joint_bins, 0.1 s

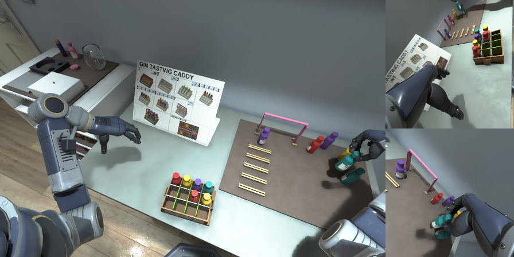R joints 48 38 -2 82 26 -91 -37, 488 -500 187, 0 0 -100, 100 -2 0, 16, tips 15 30 124, 24 61 125, 6 61 125, -10 40 60, -21 40 55. L joints 43 29 -13 97 50 -115 -65, 428 299 183, 0 0 -100, -50 87 0, 96, tips 15 12 123, 21 -106 124, 4 -106 125, -13 -107 122, -28 -104 102. Torso joints 634. Base. Camera 109 9 710, 63 8 -78, 12 -99 0

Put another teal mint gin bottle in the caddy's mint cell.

126 128 128 138 128 120 132 3 128 128 128 128 127 127 128 128 128 128 129 128 128 128 128 128 128 128 128 128 128 128 255 128 128 128 128 128 128 128 128 128 128 128 128 128 128 128 128 128 128 128
